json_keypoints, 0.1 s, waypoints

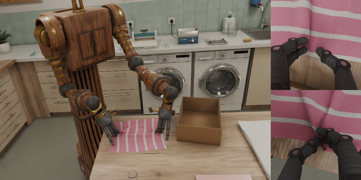R 449 -134 22, 15 33 -93, 90 -44 -1, 0, tips 0 4 144, 23 10 147, 0 21 150, -23 102 130. L 618 71 19, -17 -22 -96, -77 64 -1, 19, tips 0 10 145, 23 -27 147, 0 -27 147, -23 -103 128. Camera 1355 -665 827, -69 55 -47, 65 75 -9
{"right": {"points": [431.6, -173.4, 133.8, 440.4, -129.3, 22.1, 458.4, -138.1, 21.8], "thumb": [0.0, 3.9, 144.3], "index": [23.0, 10.1, 146.5], "middle": [0.0, 21.0, 150.4], "ring": [-23.0, 102.0, 129.7]}, "left": {"points": [639.3, 98.3, 134.5, 603.5, 83.7, 19.3, 633.3, 59.1, 19.6], "thumb": [0.0, 9.6, 145.5], "index": [23.0, -26.9, 146.6], "middle": [0.0, -26.8, 146.6], "ring": [-23.0, -103.1, 128.4]}}

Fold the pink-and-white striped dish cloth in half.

{"right": {"points": [432.5, -173.4, 128.8, 440.0, -128.8, 17.2, 458.0, -137.5, 16.7], "thumb": [0.0, 5.5, 142.7], "index": [23.0, 9.8, 146.2], "middle": [0.0, 13.6, 149.1], "ring": [-23.0, 105.2, 126.4]}, "left": {"points": [642.7, 94.8, 133.1, 607.0, 80.5, 18.4, 631.3, 60.4, 17.7], "thumb": [0.0, 1.6, 144.5], "index": [23.0, -27.0, 146.5], "middle": [0.0, -26.9, 146.5], "ring": [-23.0, -103.2, 128.3]}}
